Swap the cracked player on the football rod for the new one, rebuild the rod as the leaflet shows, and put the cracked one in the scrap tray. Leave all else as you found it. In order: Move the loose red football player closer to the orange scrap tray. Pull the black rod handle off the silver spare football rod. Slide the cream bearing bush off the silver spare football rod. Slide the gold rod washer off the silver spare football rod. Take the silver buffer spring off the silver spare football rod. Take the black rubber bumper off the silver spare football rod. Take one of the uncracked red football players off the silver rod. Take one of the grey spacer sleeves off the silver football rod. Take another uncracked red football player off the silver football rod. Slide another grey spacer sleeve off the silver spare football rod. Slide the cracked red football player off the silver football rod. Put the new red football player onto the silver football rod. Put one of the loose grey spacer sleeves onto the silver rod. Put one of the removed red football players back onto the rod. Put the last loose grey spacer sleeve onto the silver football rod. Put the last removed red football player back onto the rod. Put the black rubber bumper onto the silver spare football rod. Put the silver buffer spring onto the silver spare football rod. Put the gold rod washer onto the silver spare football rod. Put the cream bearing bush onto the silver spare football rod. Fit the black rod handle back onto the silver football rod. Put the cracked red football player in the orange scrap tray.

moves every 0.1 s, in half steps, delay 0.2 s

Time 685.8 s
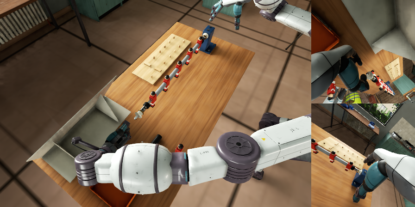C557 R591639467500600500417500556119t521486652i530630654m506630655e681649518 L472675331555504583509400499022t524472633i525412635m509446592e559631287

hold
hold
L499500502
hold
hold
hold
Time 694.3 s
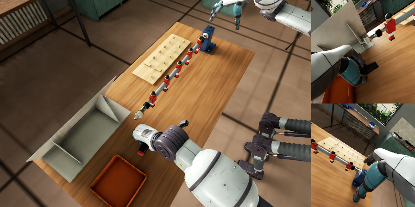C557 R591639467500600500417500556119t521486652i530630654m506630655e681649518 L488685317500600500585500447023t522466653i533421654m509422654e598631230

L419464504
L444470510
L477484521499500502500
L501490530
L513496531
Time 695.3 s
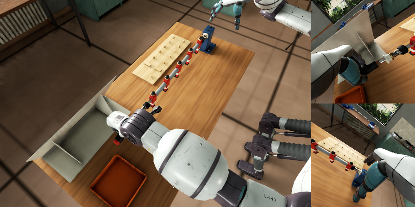C557 R591639467500600499417500556119t521486652i530630654m506630655e681649518 L467673324500600500583500444023t522466653i533421654m509422654e582620246

L499498502
L502498505
L503498508500502500500
L505500509
L507500509
L506500511
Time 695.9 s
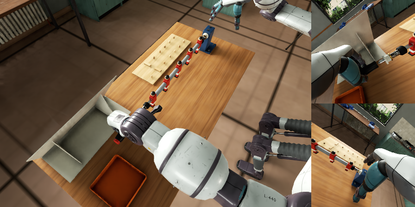C557 R591639467500600499417500556119t521486652i530630654m506630655e681649518 L467673325500600500583500444023t522466653i533421654m509422654e582620246

L506498511
L506498511
L507500509
L504500506
hold
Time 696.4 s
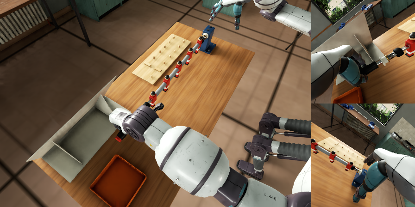C557 R591639467500600499417500556119t521486652i530630654m506630655e681649518 L469673328500600500583500444023t521466653i533422654m509422654e582619246

hold
L508500512
L516500524
L520498531
L519498529
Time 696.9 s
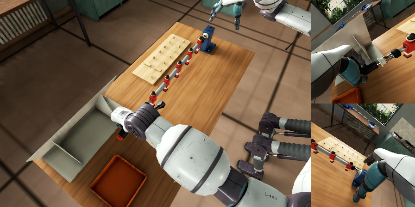C557 R591639467500600500417500556119t521486652i530630654m506630655e681649518 L471673331500600500583500444023t521466653i533422654m509422654e582619246

L512500520
Lt504474492
hold
hold
hold
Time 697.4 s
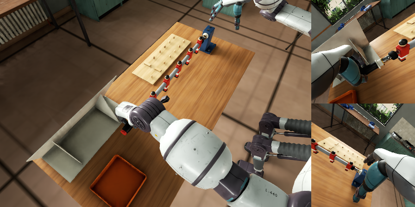C557 R591639467500600499417500556119t521486652i530630654m506630655e681649518 L474673335500600500583500444023t521466653i533422654m509422654e582619246

L503500503
L506500507
L507500509
L506500511
L506500511
L506498511
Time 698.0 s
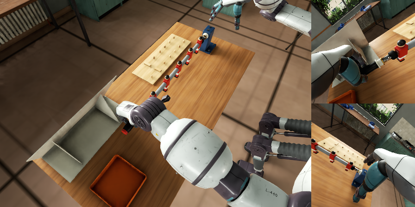C557 R591639467500600499417500556119t521486652i530630654m506630655e681649518 L475673336500600500583500444023t521466653i533422654m509422654e582619246

L508498512
L509498514
L510498517t506474492m499514495
L500498500
Lt504474492
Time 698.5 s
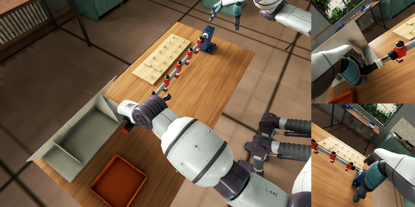C557 R591639466500600500417500556119t521486652i530630654m506630655e681649518 L475673337500600500583500444023t520466653i533422654m509422654e582618246

hold
hold
hold
hold
L500498500
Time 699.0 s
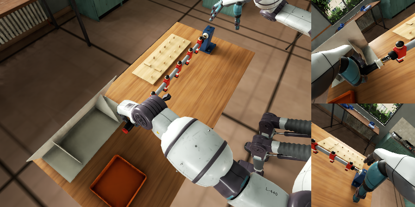C557 R591639467500600499417500556119t521486652i530630654m506630655e682649518 L475673337500600500583500444023t520466653i533422654m509422655e582618247

L497498497
hold
hold
L496498499
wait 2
L498500499t501486496i499506498m500507497
Lt499500500i499500500m500501500
Lt500501500i500499500m500499500
L500500500
L502500501i500499500m500499500
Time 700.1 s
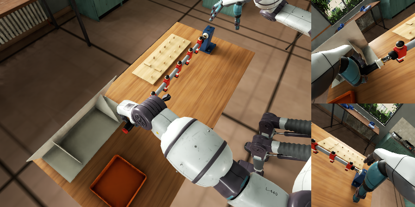C557 R591639467500600499417500556119t521486652i530630654m506630655e681649518 L475673337500600500583500444026t521468653i533421655m509421655e582618247

L502498501t500500499i500499500m500499500
L501486503t500504500i500494500m500495500
L501470503t500508500i500490500m500488499
L502446501t500510500i500489500m500487499
L503432497t501510500i500489500m500489500
L509436488505500498500t501510500i500490500m500491500
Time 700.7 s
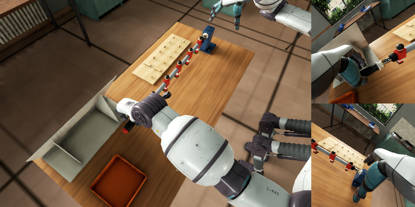C557 R591639467500600499417500556119t521486652i530630654m506630655e681649518 L475669337500600500583500444041t521474653i533412655m509412654e582618247

L518456477509500493500t500506500
L532482457518500488500t500502500
L545498440524500484500
L560512418530500478500
L573522408536500475500
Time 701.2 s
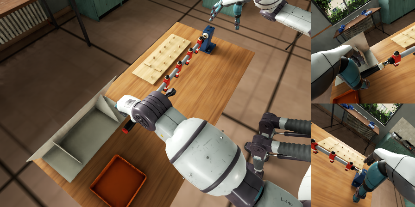C557 R591639467500600499417500556119t521486652i530630654m506630655e682649518 L480658331505599509583500444063t521484653i533401655m509400654e585618243

L579536402541500473500
L579546402541500473500
L576556405539502472500e583568447
L571562412536502473500e577558457
L562560424533500476500e566554468
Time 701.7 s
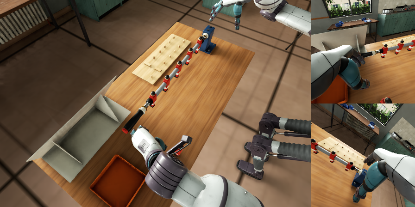C557 R591639467499600499417500556119t521486652i530630654m506630655e681649518 L500665309525589539583501444063t521484653i533401655m509400654e605636225

L550554438527500481500
L536540458519502486500
L523528475511502489500
L511512489
hold
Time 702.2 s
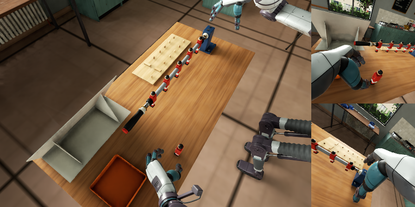C557 R591639467500600500417500556119t521486652i530630654m506630655e681649518 L513677294538572558583501444063t521484653i533401655m509400654e621650218

L500500500500500500500
hold
L500500500t500497500i500502500m500502500
L506496507t500494500i500505500m500505500
L514492514
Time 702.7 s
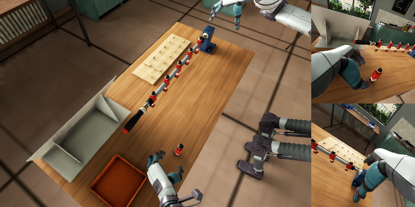C557 R591639467500600499417500556119t521486652i530630654m506630655e681649518 L514678294540571559583500444063t521484653i533401655m509400654e622651217

L525490525t500496500i500505500m500505500
L530494533t500497500i500505500m500505500
L529510535t500497500i500505500m500505500e517508494
L525526534t500497500i500505500m500505500e517506494
L524536533t500497500i500505500m500505500e515506495
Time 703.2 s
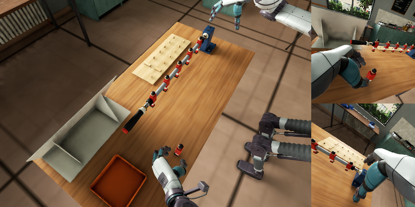C557 R591639467500600499417500556119t521486652i530630654m506630655e681649518 L519676299539571559583500444048t522477653i533409655m509408654e624652216

L522536532t500497500i500505500m500505500e512506496
L516530524t500496500i500505500m500505500
L510522517t500496500i500505500m500505500
L507512509t500496500i500505500m500505500
Lt500496500i500505500m500505500
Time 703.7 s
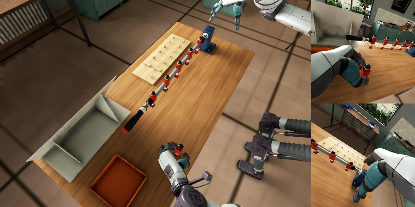C557 R591639467500600499417500556119t521486652i530630654m506630655e681649518 L525684307540571559583500444035t522472653i533416655m509416654e627654215

Lt500496500i500505500m500505500
Lt499496500i500505500m500505500
Lt499496500i500505500m500505500
Lt499500500i500505500m500501500
Lt500499500i500501500m500501500
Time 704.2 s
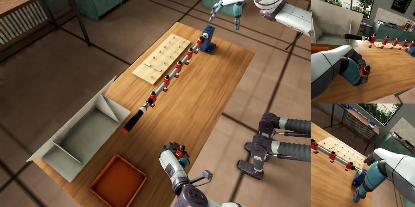C557 R591639467500600499417500556119t521486652i530630654m506630655e682649518 L525685307540571559583500444022t522467653i533424655m509424655e628654215

Lt501490498i500504498m500504498
Lt502480495i499507497m499508496
Lt502475493i498511496m499511495
hold
Li498512496m499512495
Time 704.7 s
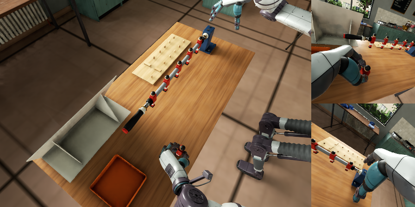C557 R591639467500600499417500556119t521486652i530630654m506630655e682649518 L525685307540571559583500444019t522465653i534426654m509425654e628654215

L500498500
L500486500
L500472500
L496456499497500501500
L491448496494500504500
L477452493486500509500
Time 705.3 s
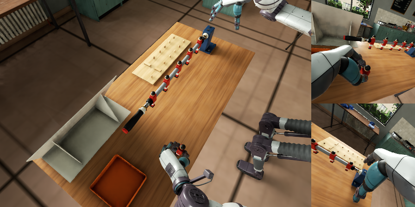C557 R591639467500600499417500556119t521486652i530630654m506630655e682649518 L525682307539571559583500444018t521465653i533427654m509425654e628654215

L464466488476500516500
L448478484465500523500
L437482479459500529500
L432486477453502533500e458456514
L432492477451502532500
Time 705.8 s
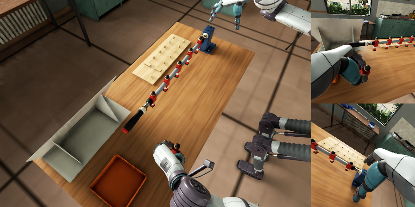C557 R591639467500600500417500556119t521486652i530630654m506630655e682649518 L516673304529585543583500444018t521465653i534427654m509425654e622649217

L433498480453500533500
L431502479452500535500
L432510477452502535500
L432516477452502535500
L432522477453500533500
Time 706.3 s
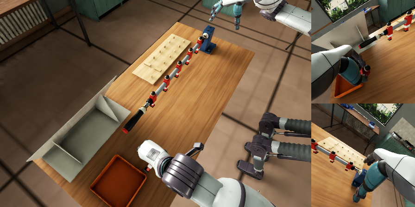C557 R591639467500600500417500556119t521486652i530630654m506630655e681649518 L497672296502600504582501443018t522465653i534427654m509425654e613640221

L431528479452500535500
L431534479450500534500
L432538477452500535500
L435538479455502532500
L445536481461502528500
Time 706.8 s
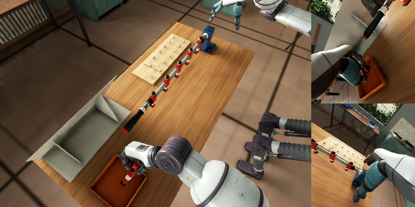C557 R591639467500600500417500556119t521486652i530630654m506630655e681649518 L478679288474590464582500442018t522465653i534427654m509425654e605635225

L460530486470502521500m500511496
L475518492481502514500
L489510496490502509500
hold
hold
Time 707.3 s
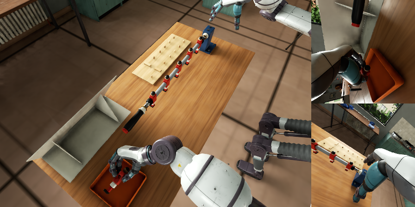C557 R591639467500600500417500556119t521486652i530630654m506630655e681649518 L466684284459572444581500441018t522465653i534427654m509425655e599633230

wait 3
L501500498
L499500497
L499500497
hold
hold
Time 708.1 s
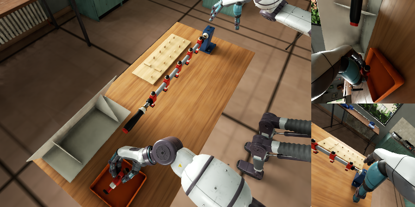C557 R591639467500600499417500556119t521486652i530630654m506630655e681649518 L466685283458571443581501441018t522465653i534427654m510425655e599633229

L502512501
L502526501
L502542501
L502550501
L504548501
L504536501
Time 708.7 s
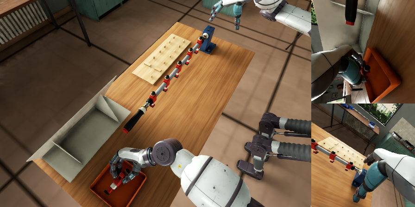C557 R591639467500600499417500556119t521486652i530630654m506630655e681649518 L466689283458571443581501441018t522465653i534427654m510425655e599633230

L502518501500500500500
hold
hold
hold
L500500500
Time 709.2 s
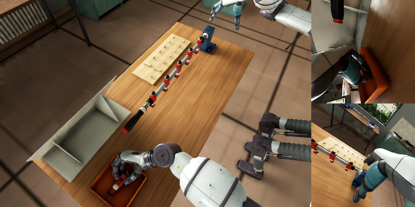C557 R591639467500600499417500556119t521486652i530630654m506630655e681649518 L467697284458571443581500441018t522465653i534427654m510425655e598633230

hold
L500504500
L500508500
L500512500
L500514500
L500500500
hold
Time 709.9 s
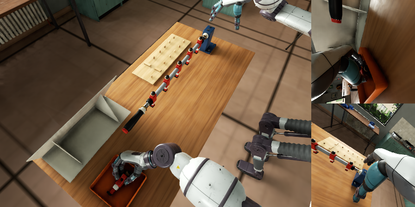C557 R591639467500600499417500556119t521486652i530630654m506630655e681649518 L466698284458571443581501441018t521465653i533427654m510425655e598633230

L499500497
hold
hold
hold
L500500500t502480494i498509497m499510496
L500498500t501491498i499504499m499504498
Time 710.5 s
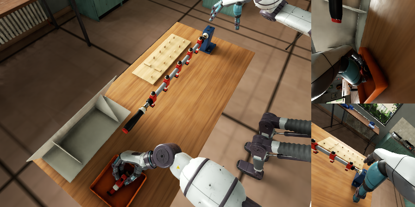C557 R591639467500600499417500556119t521486652i530630654m506630655e681649518 L466698283458571443581501441018t521465653i534427654m510425655e598633230

Lt500501500i501500500m500499500
L500496500i501500500
Li500499500
L500494500t500500499m500499500
L500486500t500502500i499498500m500498500
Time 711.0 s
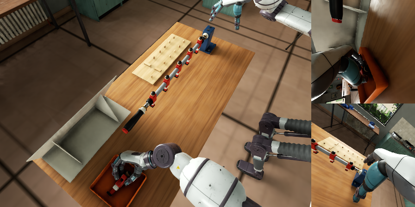C557 R591639467500600499417500556119t521486652i530630654m506630655e681649518 L466698283458571443581500441022t521467653i534425655m510424655e598633230

L500474500t500505500i500492499m500493499
L502452501t500508500i500488499m500489499
L502432501t500509500i500487500m500488500
L503418499t500510500i500488500m500489500
L503414497t500510500i500489500m500489500
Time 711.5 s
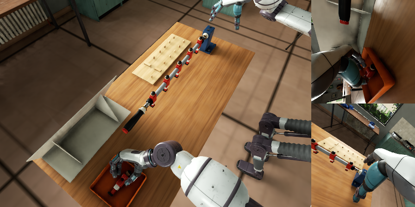C557 R591639467500600499417500556119t521486652i530630654m506630655e681649518 L467691283458571443581501441038t521473653i534415654m510414654e599633229

L512412492t500510500i500490500m499490500
L520416487t500506500
L530424479t500502500m500497500
L532434478t500499500
L527454481t500498500
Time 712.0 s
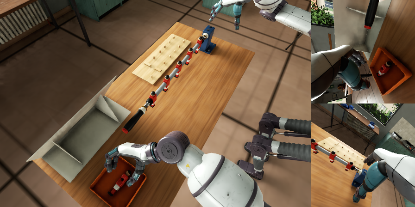C557 R591639467500600499417500556119t521486652i530630654m506630655e681649518 L470669281458571443580501441066t521487653i534400654m509400654e602634227

L520472487
L509490493
L503496497
hold
L500500500
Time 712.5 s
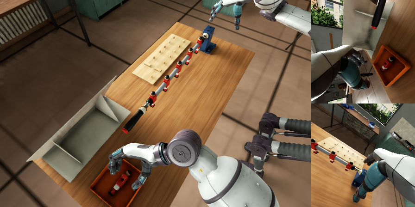C557 R591639467500600499417500556119t521486652i530630654m506630655e681649518 L475660278458571443581501441065t521485653i534400654m509399654e607638224

hold
hold
L499500502
hold
L499500502
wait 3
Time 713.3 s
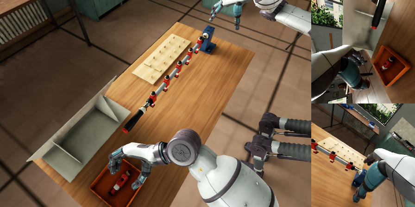C557 R591639467500600499417500556119t521486652i530630654m506630655e681649518 L475660278458571443581500441065t521485653i534400654m509399654e606637224

hold
hold
hold
hold
hold
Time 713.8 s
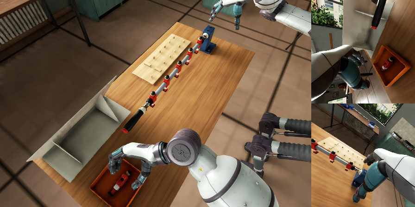C557 R591639467500600499417500556119t521486652i530630654m506630655e681649518 L475660278458571443581500441065t521485653i534400654m509399654e606637224

done
